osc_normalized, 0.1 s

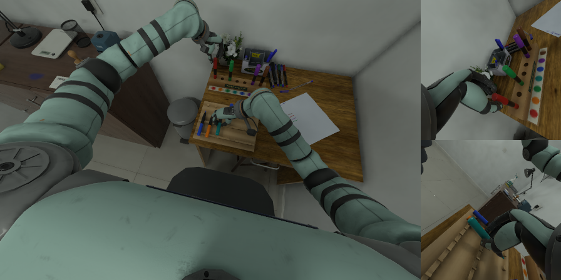R 388 53 61, -2 16 -99, 5 99 16, 11, tips 13 26 104, 18 50 105, 3 50 105. L 634 123 153, 1 -1 -100, -81 59 -2, 25, tips 12 -20 105, 20 -58 105, 5 -58 105. Base. Camera 126 15 577, 33 11 -94, 22 -97 -3

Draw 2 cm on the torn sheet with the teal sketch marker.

[0.050, -0.073, 0.044, 0.021, 0.072, -0.074, 1.00, 0.000, 0.000, 0.000, 0.000, 0.000, 0.000, 0.000, 0.000, 0.000, -0.052, -0.013, 0.035, 0.000, 0.000, 0.000, 0.37, 0.000, 0.000, 0.000, 0.000, 0.000, 0.000, 0.000, 0.000, 0.000, 0.000, 0.000, 0.000]
